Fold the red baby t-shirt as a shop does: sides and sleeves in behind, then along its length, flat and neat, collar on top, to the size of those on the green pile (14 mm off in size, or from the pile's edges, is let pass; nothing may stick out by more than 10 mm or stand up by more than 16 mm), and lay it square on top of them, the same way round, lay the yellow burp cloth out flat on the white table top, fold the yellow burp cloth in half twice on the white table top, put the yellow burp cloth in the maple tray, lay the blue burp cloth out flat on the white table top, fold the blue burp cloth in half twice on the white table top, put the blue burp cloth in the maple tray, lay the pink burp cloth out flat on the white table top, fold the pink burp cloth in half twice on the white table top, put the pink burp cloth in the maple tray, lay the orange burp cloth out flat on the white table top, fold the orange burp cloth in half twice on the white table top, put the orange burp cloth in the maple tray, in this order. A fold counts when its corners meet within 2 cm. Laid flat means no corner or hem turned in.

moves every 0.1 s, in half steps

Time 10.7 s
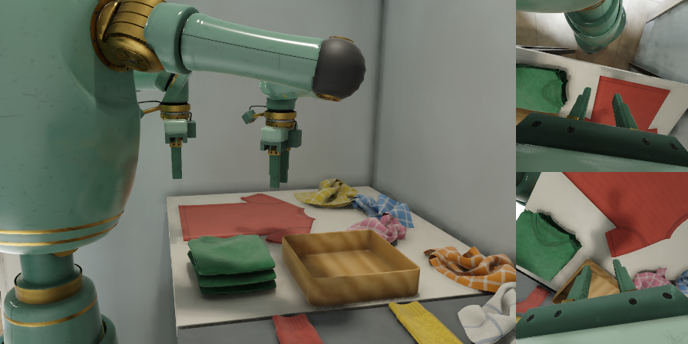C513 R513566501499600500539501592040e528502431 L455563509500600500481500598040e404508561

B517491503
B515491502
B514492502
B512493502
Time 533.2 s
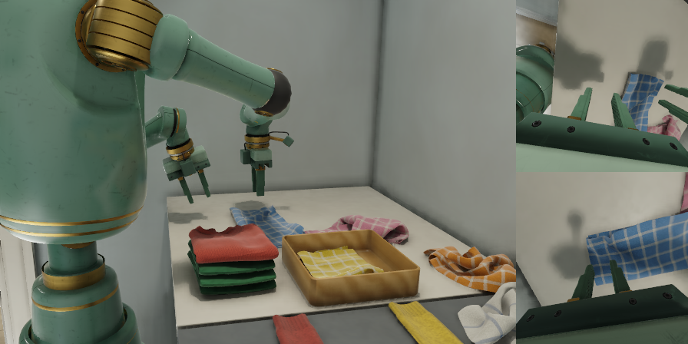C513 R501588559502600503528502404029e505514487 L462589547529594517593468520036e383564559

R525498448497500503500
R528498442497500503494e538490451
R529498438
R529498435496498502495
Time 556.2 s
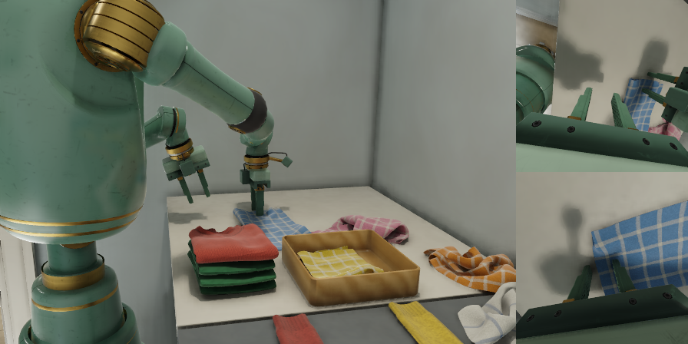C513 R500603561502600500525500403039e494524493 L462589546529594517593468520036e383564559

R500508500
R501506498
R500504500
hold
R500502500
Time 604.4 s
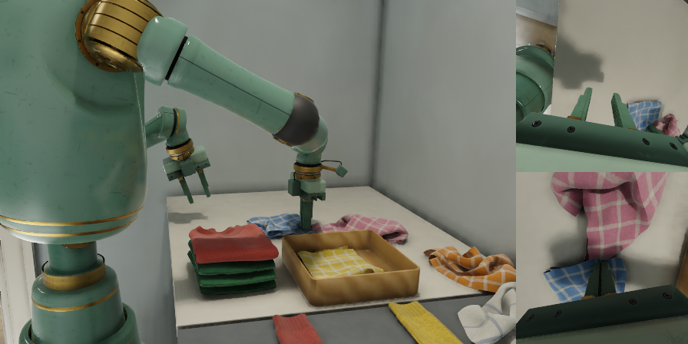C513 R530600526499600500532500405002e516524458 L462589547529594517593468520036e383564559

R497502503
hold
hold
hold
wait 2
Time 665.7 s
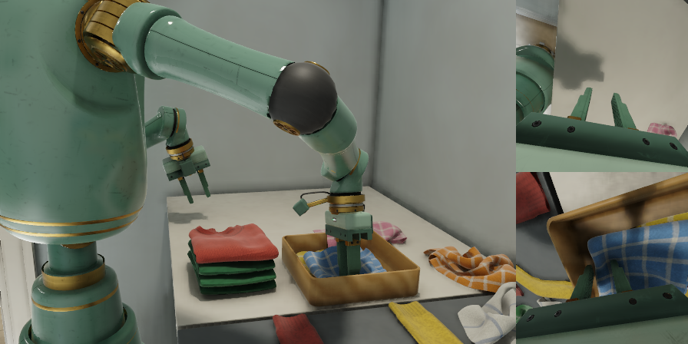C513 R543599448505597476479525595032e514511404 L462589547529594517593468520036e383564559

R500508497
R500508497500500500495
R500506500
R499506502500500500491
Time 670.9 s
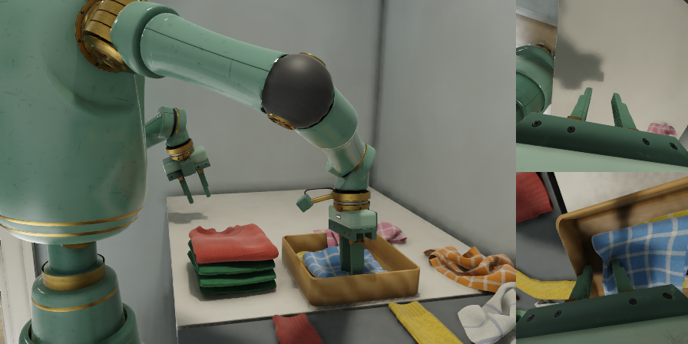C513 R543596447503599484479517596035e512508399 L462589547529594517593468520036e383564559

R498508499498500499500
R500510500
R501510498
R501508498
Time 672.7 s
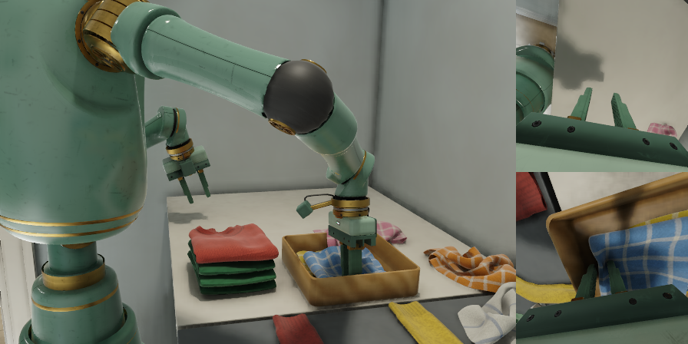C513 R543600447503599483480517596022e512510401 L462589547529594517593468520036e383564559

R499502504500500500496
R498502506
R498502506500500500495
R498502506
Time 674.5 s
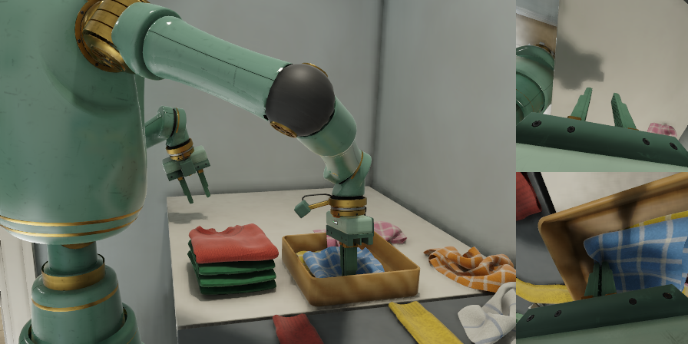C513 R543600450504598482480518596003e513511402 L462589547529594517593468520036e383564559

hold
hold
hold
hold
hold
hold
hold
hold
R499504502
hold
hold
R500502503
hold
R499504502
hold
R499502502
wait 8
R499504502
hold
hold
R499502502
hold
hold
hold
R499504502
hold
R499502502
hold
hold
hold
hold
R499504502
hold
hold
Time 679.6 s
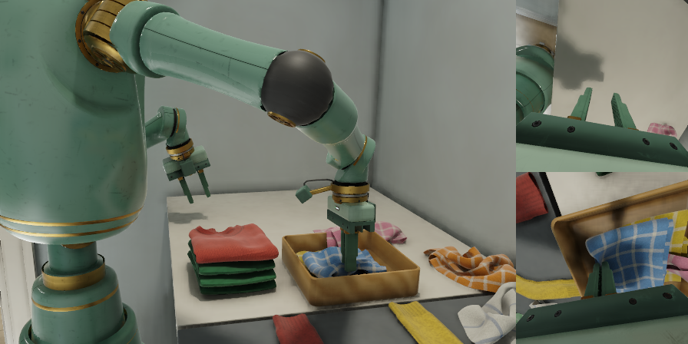C513 R543592451502600491479510597003e512507398 L462589547529594517593468520036e383564559

R500480500506500502500
hold
R500496500
hold
hold
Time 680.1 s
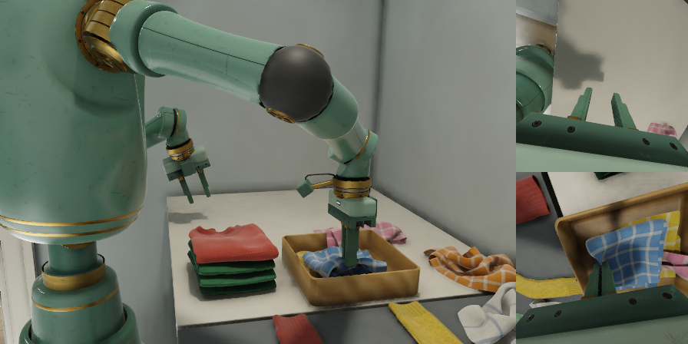C513 R543590451501600492479508597003e511505397 L462589547529594517593468520036e383564559

hold
R500508500
R499516502
R499518502503500500500
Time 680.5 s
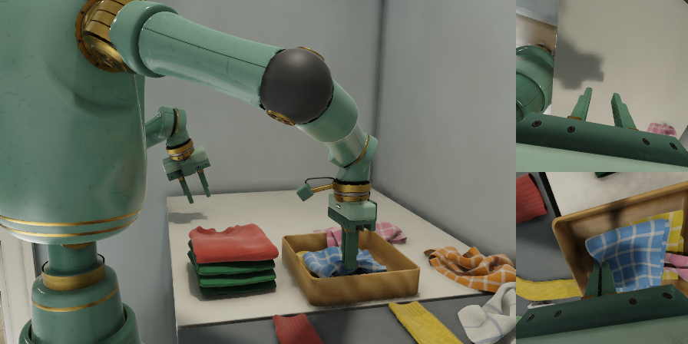C513 R543592451501600492479508597003e511506397 L462589547529594517593468520036e383564559

R498518499
R498514499503500500500
R500510500503500500509
R501504498
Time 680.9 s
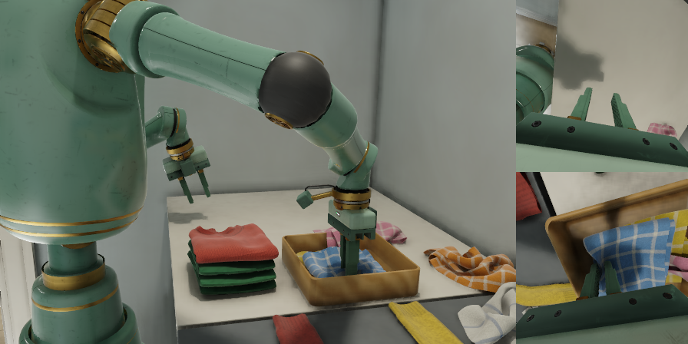C513 R543596451501600495479505598012e511507397 L462589547529594517593468520036e383564559

R502500494500500500511
R503498490
R503496487
R504494485
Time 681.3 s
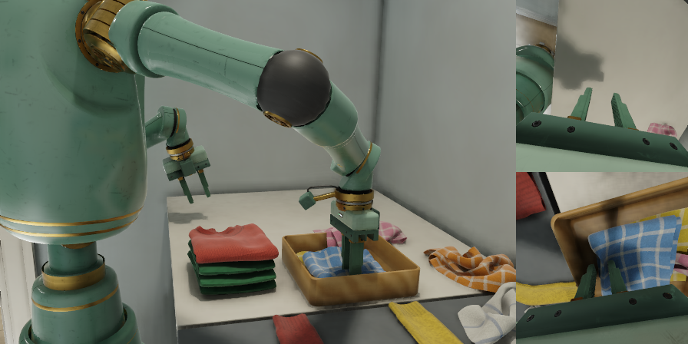C513 R543595449501600495479506598023e510507396 L462589547529594517593468520036e383564559

R506494487
R508496488
R506498492
R504502495
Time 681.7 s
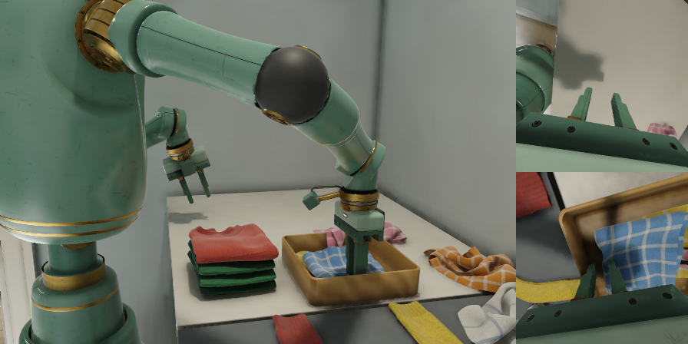C513 R545595446501600495479505598023e510506395 L462589547529594517593468520036e383564559

R501506498
R500510500
R500512500
R500512500
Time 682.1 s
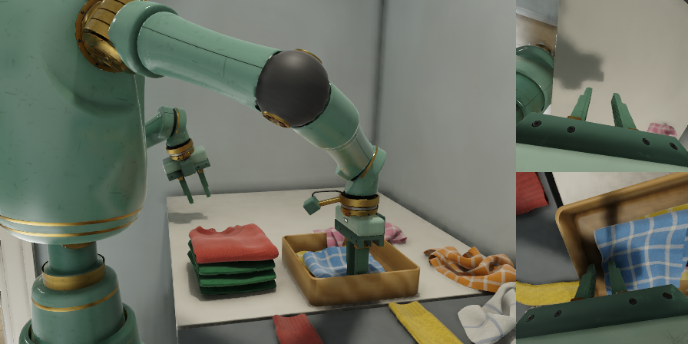C513 R545597446501600495479505598023e510507396 L462589547529594517593468520036e383564559

R500512500
hold
hold
hold
R500502500
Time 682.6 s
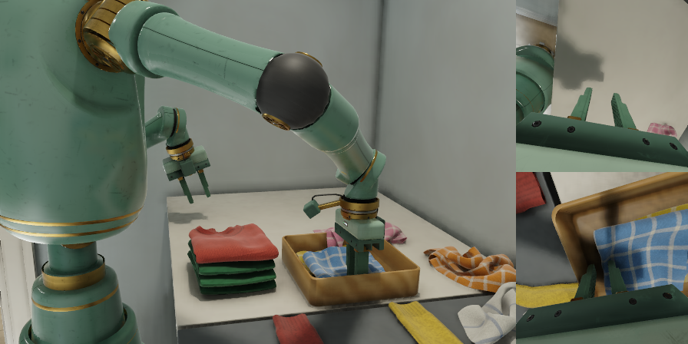C513 R545599446501600495479506598023e510508396 L462589547529594517593468520036e383564559

R500506500
R498510499
R498510499
R500508500
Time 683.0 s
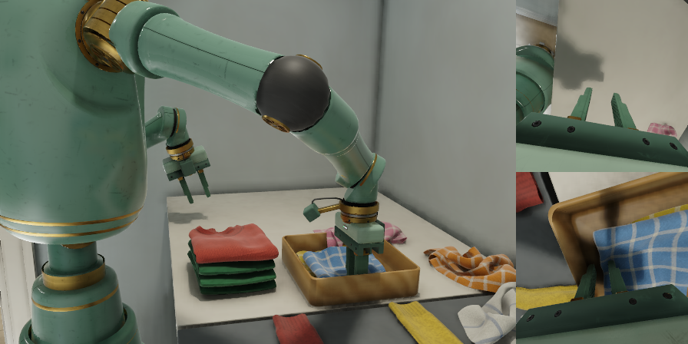C513 R545600446501600495479505598023e510509397 L462589547529594517593468520036e383564559

R500506500
hold
hold
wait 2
R498504499498500499500
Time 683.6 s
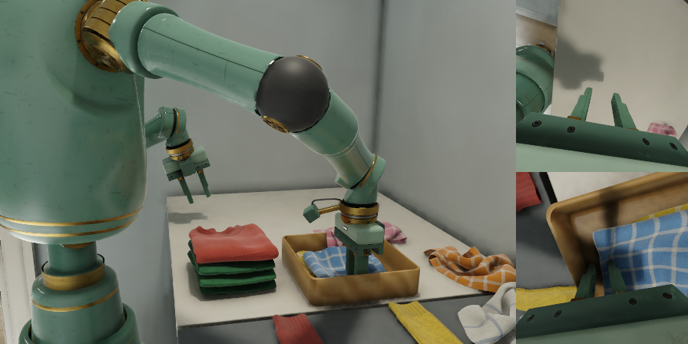C513 R545601446501600495479505598023e510509397 L462589547529594517593468520036e383564559

R498504499494500498500
R498504499493500499500
R501506498
hold
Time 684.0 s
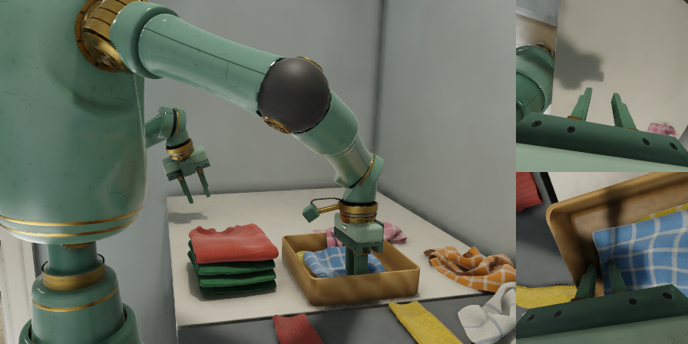C513 R545601446502600492479508597023e511509398 L462589547529594517593468520036e383564559

hold
R500506500498500499497
R499504502
R499504502500500500496
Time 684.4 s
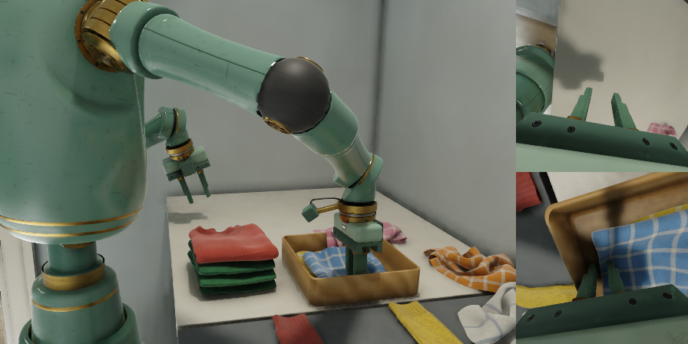C513 R545601447502600492479508597016e511509398 L462589547529594517593468520036e383564559

R499506502
R497506503498500499496
R499506504
R499504504499500502497
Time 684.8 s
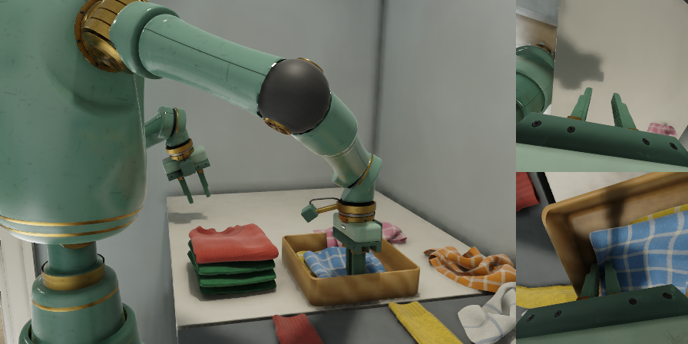C513 R545601447502600492479508597007e511510398 L462589547529594517593468520036e383564559

R498506506
R497506503500500500497
R498504506
R498506506
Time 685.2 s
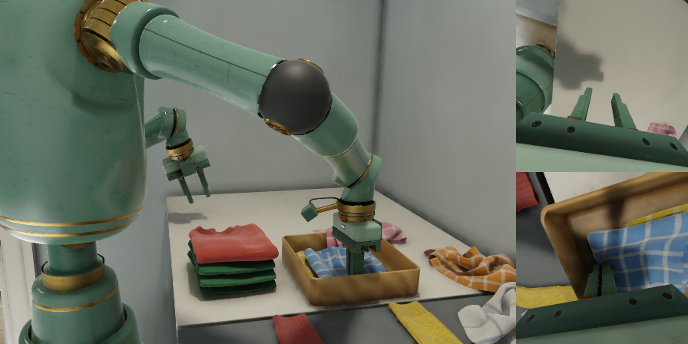C513 R545601448502600491479509597004e511510399 L462589546529594517593468520036e383564559

hold
hold
R499506504502500501490
hold
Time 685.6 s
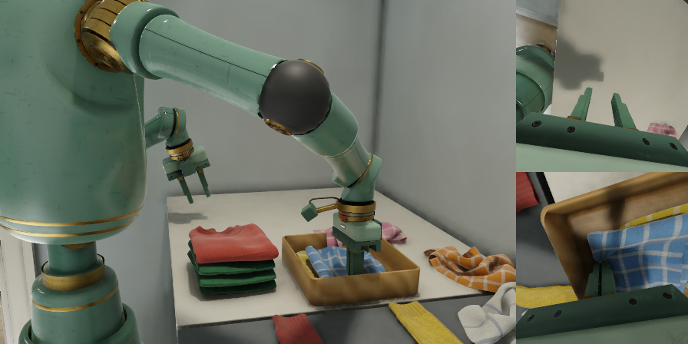C513 R545601448502600491479509597003e511510399 L462589546529594517593468520036e383564559

R498506506
hold
hold
R498496506
R498486506
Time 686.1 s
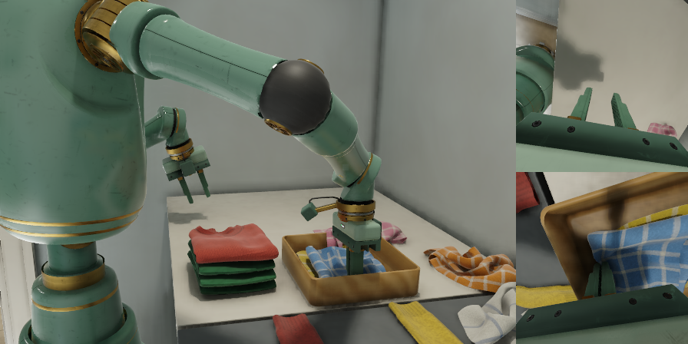C513 R545600448502600491479509597002e511510399 L462589547529594517593468520036e383564559

R499478504
R498472506
R499470504
R499470504
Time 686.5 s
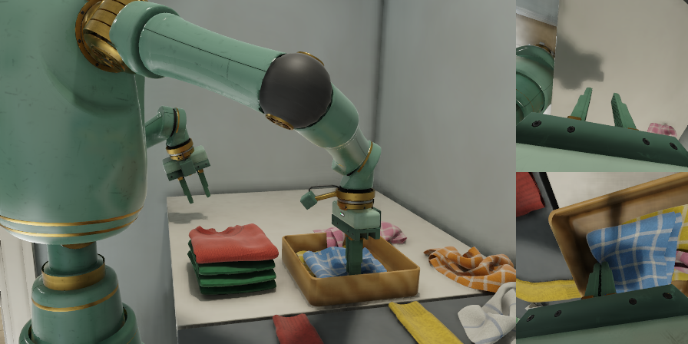C513 R545595449502600492479508597002e511507398 L462589547529594517593468520036e383564559

R500474503502500501500
R499480502
R499488502
hold
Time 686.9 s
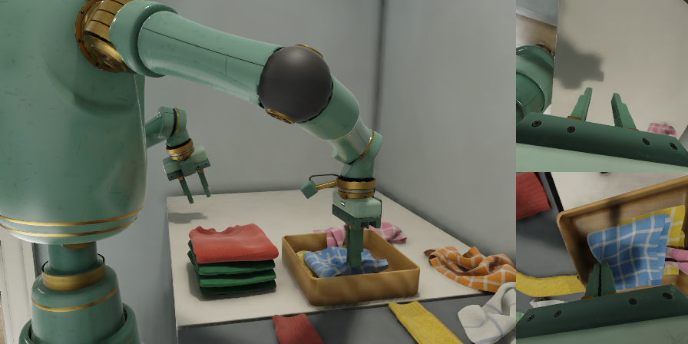C513 R545590450502600493479507597002e511506396 L462589547529594517593468520036e383564559

hold
hold
R500512497
R500526497
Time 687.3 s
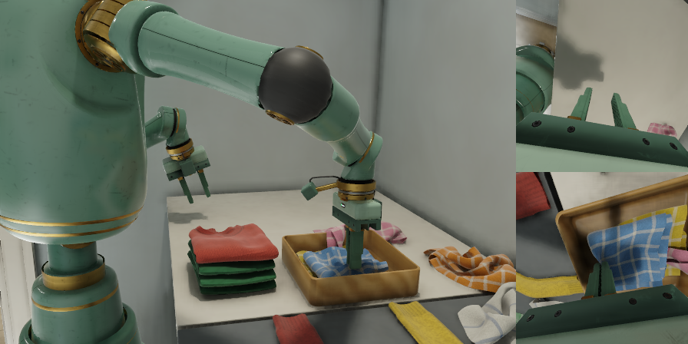C513 R545592449501600492479508597002e511506397 L462589547529594517593468520036e383564559

R500530497503500500500
R501526498
R501518496503500500500
R501508496503500500514
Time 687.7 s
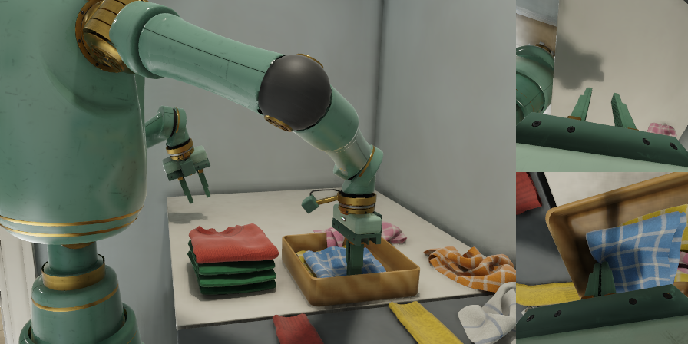C513 R545597449501600494479506598005e511508398 L462589547529594517593468520036e383564559

R500500494500500500513
R500496494500500500500
R501490496500496500500
R498484499500492500500
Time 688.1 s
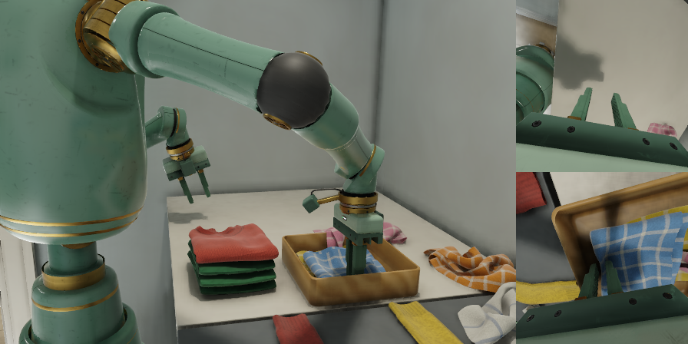C513 R545596448501600494477506597015e510508397 L462589547529594517593468520036e383564559

R499476502500488500500
R499470502500486500500
R499466502500488500500
R496464502500488500507
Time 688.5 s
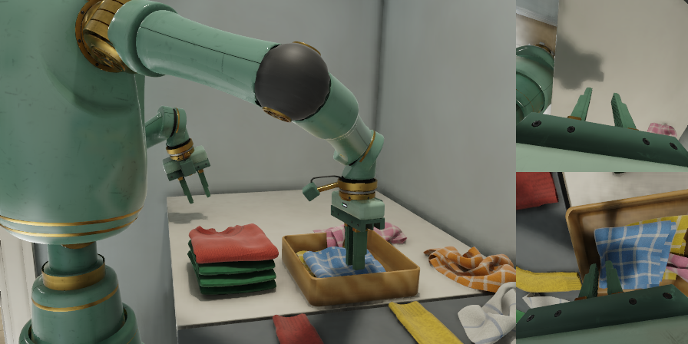C513 R545589448502600495468506594019e510505395 L462589547529594517593468520036e383564559

R495466503500490500500
R496470505500492500500
R497482503500488500500
R499492502500484503500
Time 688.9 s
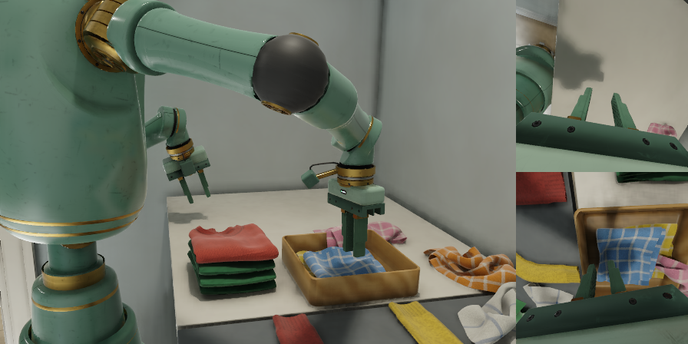C513 R544584449503600495459506591022e509502393 L462589547529594517593468520036e383564559

R499496502500482503500
R499498502500478500505
R497498500500476500500
R497496500502474501500
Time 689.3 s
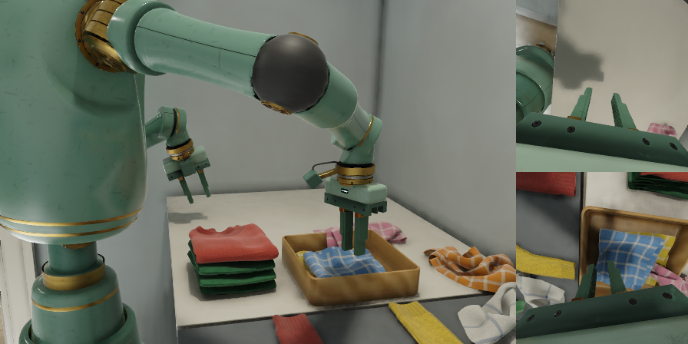C513 R544584449502600496444505583022e509502393 L462589547529594517593468520036e383564559

R500496500502472501500
R500498500502470501509
R499498502502470501500
R499498502502468501500
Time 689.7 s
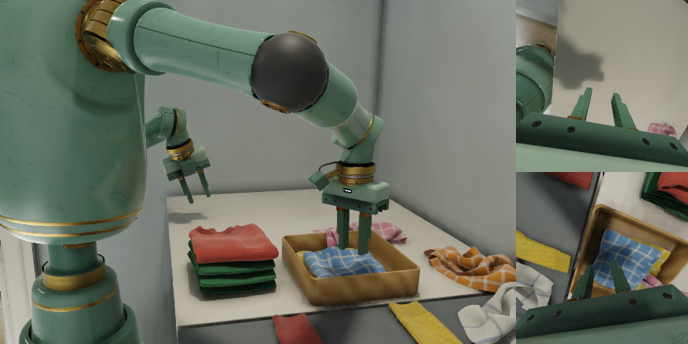C513 R544583449502600497428503570031e509502392 L462589547529594517593468520036e383564559

R497498500502466501500
R497498500502466501505
R497498500502466501500
R498500499500466500500
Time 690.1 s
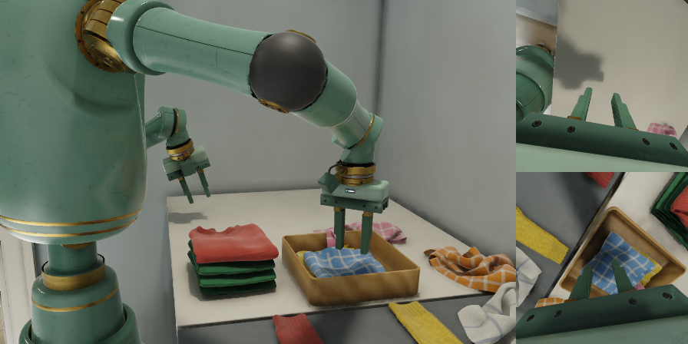C513 R543583449502600499413502549036e508502392 L462589547529594517593468520036e383564559

R500500500500466500500
R500498500502466501504
R498500499500468503500
R498502499500468503500
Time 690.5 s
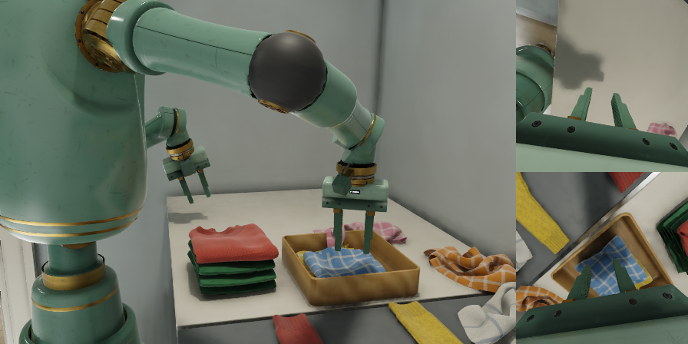C513 R543583449500600500402501521040e508502392 L462589547529594517593468520036e383564559

R497504500502468501500
R497508497500470500500
R498514496500472500500
R498518496500474500500
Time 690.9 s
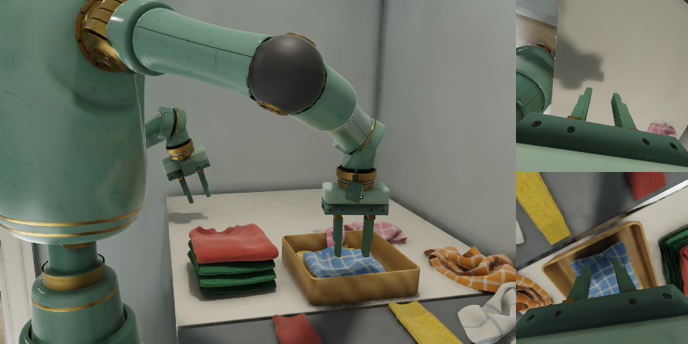C513 R543586449500600500400500498040e508503392 L462589547529594517593468520036e383564559

R498520496500476500500
R500520494501478498500
R501516496501480498500
R500512497500484500500
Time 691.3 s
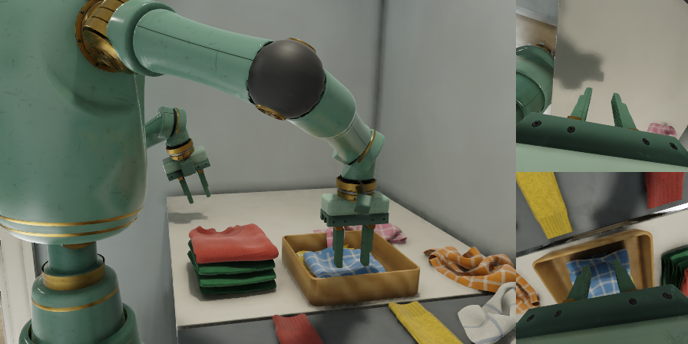C513 R543590448500600501402500482040e508504392 L462589547529594517593468520036e383564559

R498508499498490499500
hold
R500498500500500500500
hold
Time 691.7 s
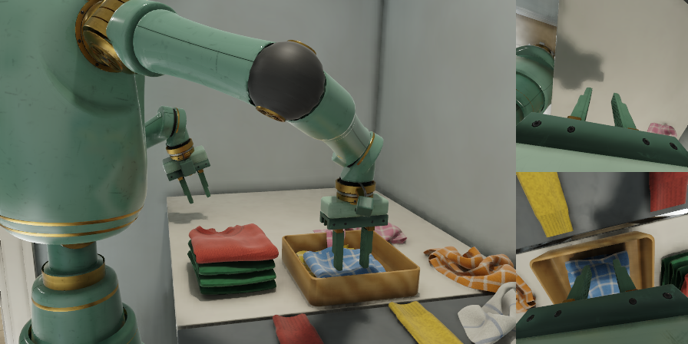C513 R543591448501600500402501479040e508504392 L462589547529594517593468520036e383564559

hold
R500502500
R500508500
R500516500
